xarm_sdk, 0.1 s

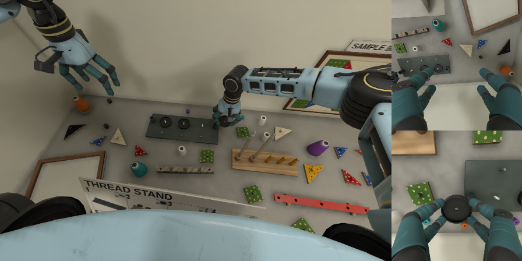R 515 -88 70, 0 0 -100, 4 100 0, 42, tips 19 -29 131, 19 29 131, -19 27 131, -19 -28 131. L 435 317 313, 0 -1 -100, 13 99 -1, 80, tips 18 48 131, 19 -48 131, -19 -49 131, -19 48 131. Base. Head 5 59. Camera 122 7 619, 51 4 -86, 9 -100 0
right.set_servo_cartesian([514.9, -88.3, 69.7, 179.9, 0.0, 177.9])
right.set_gripper_position(319)
right.move_thumb(18.7, -29.2, 130.8)
right.move_index(18.6, 28.9, 130.7)
right.move_middle(-18.6, 26.8, 130.5)
right.move_ring(-18.6, -28.1, 130.7)
left.set_servo_cartesian([434.6, 317.0, 312.7, -179.7, 0.2, 172.7])
left.set_gripper_position(612)
left.move_thumb(18.1, 48.2, 130.8)
left.move_index(18.6, -48.4, 130.9)
left.move_middle(-18.6, -48.5, 131.0)
left.move_ring(-18.6, 48.4, 131.2)
base.move(0.0, 0.0, 0.0)
head.move(4.9, 58.9)

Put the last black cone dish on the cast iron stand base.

right.set_servo_cartesian([514.4, -79.6, 70.2, 179.9, 0.0, 177.8])
right.set_gripper_position(208)
right.move_thumb(18.7, -19.7, 129.0)
right.move_index(19.6, 12.2, 125.9)
right.move_middle(-17.6, 13.2, 126.8)
right.move_ring(-17.6, -13.1, 126.8)
left.set_gripper_position(616)
left.move_thumb(18.2, 48.4, 130.8)
left.move_middle(-18.6, -48.5, 130.9)
left.move_ring(-18.6, 48.4, 131.1)
base.move(-0.1, 0.0, 0.0)
